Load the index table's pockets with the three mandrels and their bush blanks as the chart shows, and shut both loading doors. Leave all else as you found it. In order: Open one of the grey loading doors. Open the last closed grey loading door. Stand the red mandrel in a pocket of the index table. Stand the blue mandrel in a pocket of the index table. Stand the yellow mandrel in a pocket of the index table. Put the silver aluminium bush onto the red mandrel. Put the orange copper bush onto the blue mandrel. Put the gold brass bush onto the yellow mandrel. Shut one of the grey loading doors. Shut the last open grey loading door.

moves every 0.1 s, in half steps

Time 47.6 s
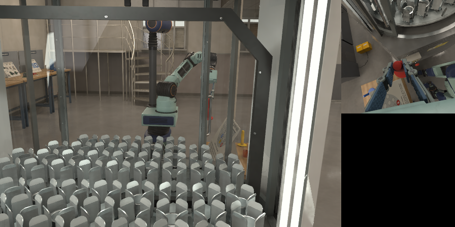C514 R553584677490585449402501520027e541532798

R411494436499532502500
R409496435497534501500
R406496436497534501500
R405496438499534502500e543474417
R406496441500534500500
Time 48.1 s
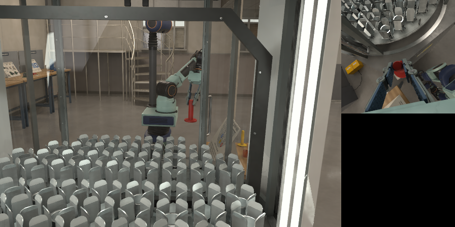C514 R528583659474585454413500549027e555526779

R405496442498532499500
R403496443497530501500e541490398
R404496446499530502500e541498389
R404494446499530502500e526492384
R404494446497528501500
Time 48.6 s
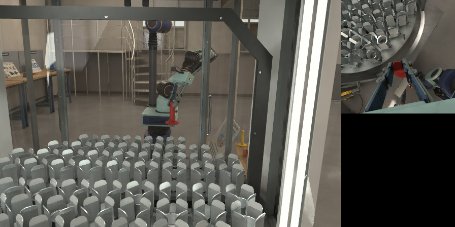C514 R502583644462585465431499573027e564522749

R402492450497524501500
R403492452497522501500e496498386
R400492453497522501500e491504383
R400492453499520502500
R399490457499518502500
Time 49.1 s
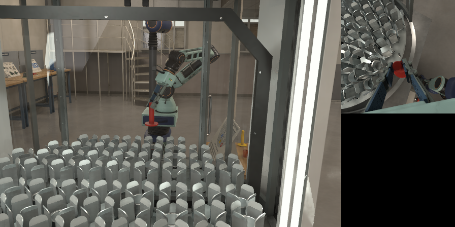C514 R475581630455585474449499586027e561519717

R398488459497516501500
R399486461497514501500
R398486463497512501500
R397486465497510501500
R396486467497510501500
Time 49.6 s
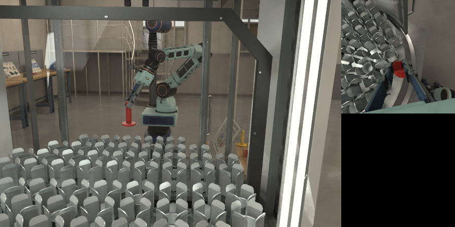C514 R447579619452585480462500592027e545516693

R396486467499508502500
R397486465499508502500
R394486466497508501500
R397490465497506501500
R399498461499506502500
